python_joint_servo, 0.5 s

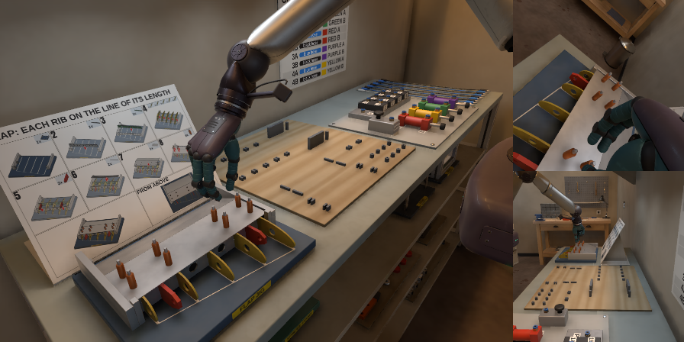R joints 13 50 45 92 3 37 -77, 509 257 135, 0 -2 -100, -1 100 -2, 21, tips 15 29 124, 24 65 125, 7 64 125, -10 40 66, -21 39 60. Torso joints 765. Base. Camera 76 590 444, 63 -62 -46, -72 -69 -7
arm.servo_j([0.226, 0.880, 0.783, 1.602, 0.048, 0.644, -1.336])
arm.gripper.move(0.021)
arm.move_thumb(0.015, 0.029, 0.124)
arm.move_index(0.024, 0.065, 0.125)
arm.move_middle(0.007, 0.064, 0.125)
arm.move_ring(-0.010, 0.040, 0.066)
arm.move_little(-0.021, 0.039, 0.060)
torso.move(0.765)
base.move(0.000, 0.000, 0.000)

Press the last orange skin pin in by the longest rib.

arm.servo_j([-0.057, 0.977, 0.710, 1.367, 0.020, 0.648, -1.176])
arm.move_thumb(0.015, 0.028, 0.124)
arm.move_index(0.024, 0.066, 0.125)
arm.move_little(-0.021, 0.039, 0.059)
